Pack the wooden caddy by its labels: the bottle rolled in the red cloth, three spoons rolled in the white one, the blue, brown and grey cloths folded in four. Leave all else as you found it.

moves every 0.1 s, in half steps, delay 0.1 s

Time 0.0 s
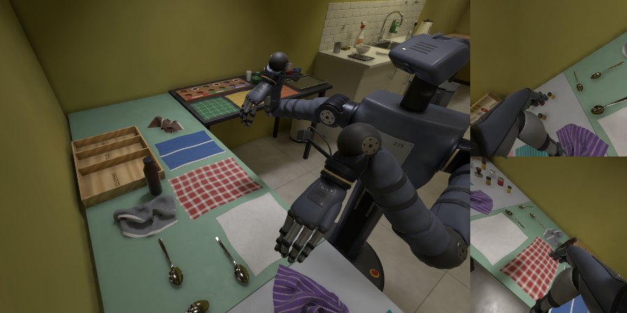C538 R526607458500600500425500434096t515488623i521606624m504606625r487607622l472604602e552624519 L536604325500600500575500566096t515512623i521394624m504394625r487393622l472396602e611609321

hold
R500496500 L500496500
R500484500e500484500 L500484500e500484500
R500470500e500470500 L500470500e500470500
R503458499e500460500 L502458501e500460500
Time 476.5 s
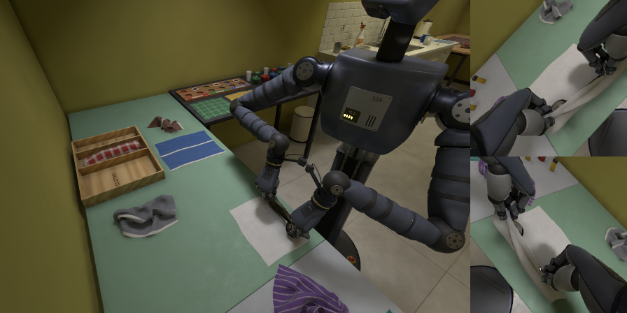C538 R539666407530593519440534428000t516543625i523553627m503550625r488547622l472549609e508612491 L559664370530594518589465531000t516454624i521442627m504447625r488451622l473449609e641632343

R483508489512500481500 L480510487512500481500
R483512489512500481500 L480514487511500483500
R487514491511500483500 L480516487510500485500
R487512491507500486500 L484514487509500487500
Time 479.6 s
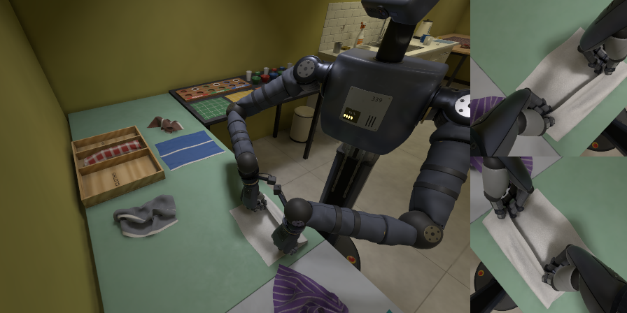C538 R531672402557573537456565438000t515542624i521557626m504556625r487554622l471558610e505613480 L551670365557573536572433521000t516457623i521442625m504443625r488446621l472442610e620623340

R493496496t500483500i500511499m500514500r500514500l501511500 L493496496499500502500t499518501i500492499m500489500r500487500l500488500
R493496496497500501500i500507499m500508500l501505499 L493496496l501494499
R496496495496500503500t500496500l501503499 L493496496t500504500i500498500m500498500l501497500
R497498496499500502500 L496498498r500498500
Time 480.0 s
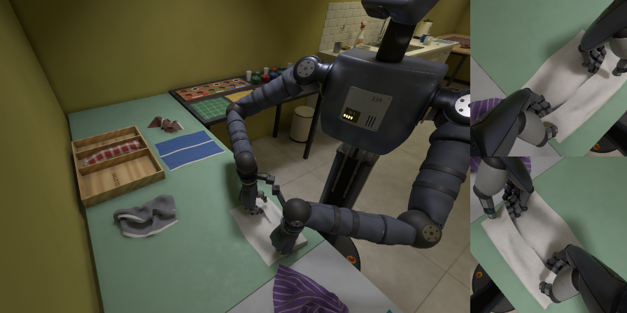C538 R530672401556575535455564437023t515528624i521566625m504566625r487566622l472567609e504612480 L549669364557574536572434521023t515472624i521435625m504434625r487435621l473433609e619622340

Ll500499500
hold
R502500501
R500500500 L500500500
R495498497499500502500 L495498497499500502500
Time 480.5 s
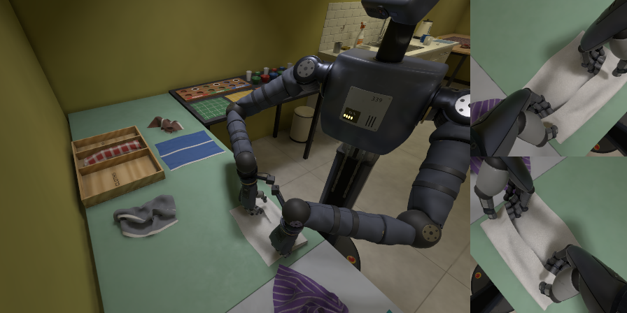C538 R530672401556575536455564437023t515528625i521566625m504566625r487566622l472568609e504612480 L549669364557574536572434521022t515472624i521435625m504435625r487434621l473432609e619622340

R489496492498500504500 L489496494497500505500
R483494489497500505500 L485494490496500507500
R481492488495500509500 L483490489494500508500
R483488489493500510500 L484488492494500508500
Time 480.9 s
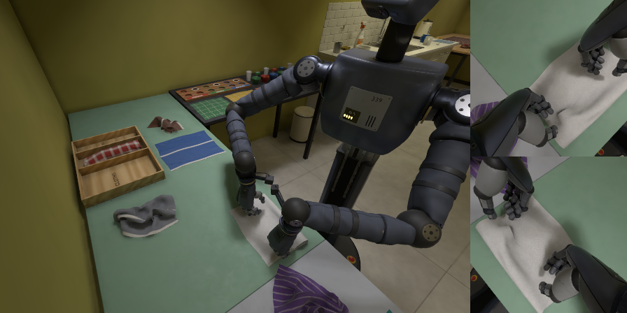C538 R527671399553578534453560436023t515528625i521566625m504566625r487566622l472568609e504612479 L546668362553578534575438523022t515472624i521435625m504435625r487434621l473432609e618621340

R485484490493500510500 L488486494494500511500
R486480493493500510500 L490482493494500512500
R490478493493500510500 L492480494492500511500e506492488
R494478495494500511500 L493480496493500510500
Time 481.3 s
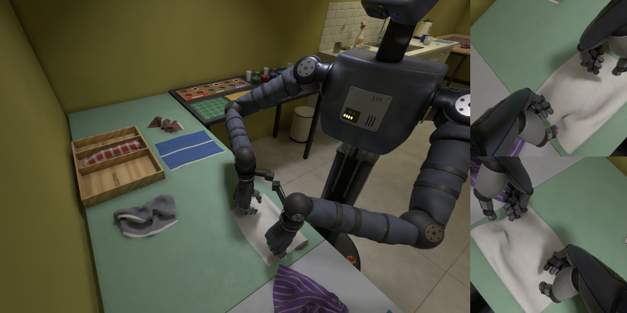C538 R523667397547583529448553433023t515528625i521566625m504566625r487566622l472568609e503610480 L543664360547583529580446526022t515472624i521435625m504435625r487434621l473432609e619620338

R495480497495500509500 L496482495495500509500
R496484498496500507500 L497486496496500507500
R498488499497500505500 L498490499
L499496502499500502500
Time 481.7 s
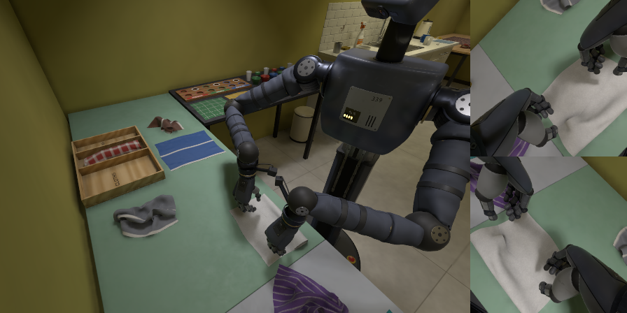C538 R522663396542587527445548431023t515528625i521566625m504566625r487566622l472568609e502609481 L542661359542587527583451528022t515472624i521435625m504435625r487434621l473432609e620619337

R500498500
hold
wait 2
R496500500498500504500t500495500i500505500m500505500r500505500l500505500 L498500499498500504500t500506500i500494500m500494500r500494500l500494500
R491500500494500508500t500489500i500511500m500511500r500511500l500511500 L494502499495500509500t500511500i500488500m500489500r500489500l500488500
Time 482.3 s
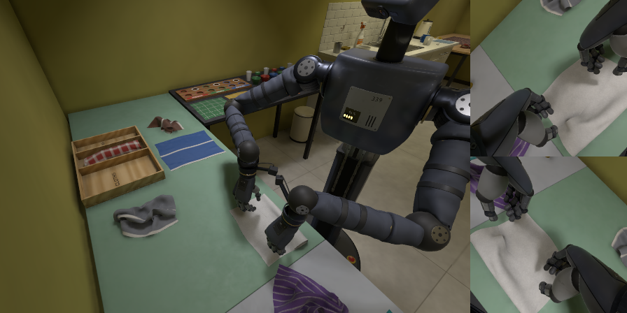C538 R522663396541587526445547431024t515527625i521567625m504567625r487567622l472569609e502608481 L542661360541587526583452528025t515473624i521434625m504433625r487433621l472431609e620619337

R486502502491500513500t500489500 L489504499491500513500r500490500
R483504502489502517500r500507500 L487506500489500517500i500494500
R483508502489502517500 L487510500488500519500
R484510501490500520500 L489512499488500519500
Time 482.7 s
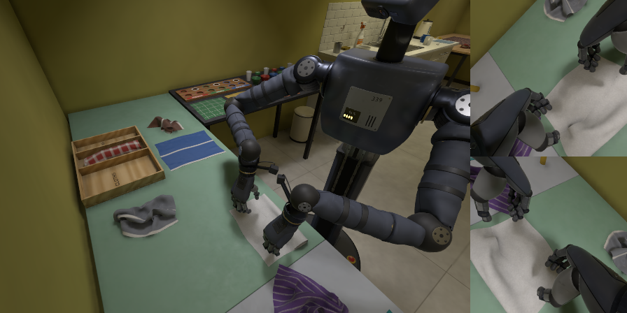C538 R518664396532593520440536428044t515517625i521577625m504577625r487577622l472579609e503608485 L539663359532593520588463531044t515482624i521423625m504424625r487423622l472421609e623621337

R485512499490500520500 L489514499488500519500
R487512500488502519500 L489516499488500519500
R488514498488502519500 L489516499489500517500
R489516499488502519500 L489518499491500518500
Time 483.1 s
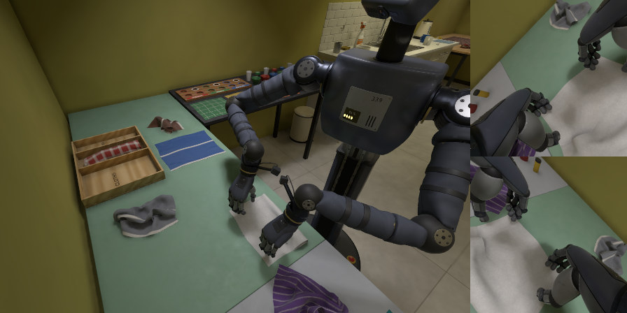C538 R514667396517598511435519426045t515517625i521577625m504577625r487578622l472579609e504609488 L536667358517598510592480533045t515483624i521423625m504424625r487423622l472421609e627624338

R489518499488502519500 L489520499490500520500
R491520500488502519500 L492524498488500519500
R494522499492502516500 L495524497489500517500
R496522498493502514500 L498524499491500513500
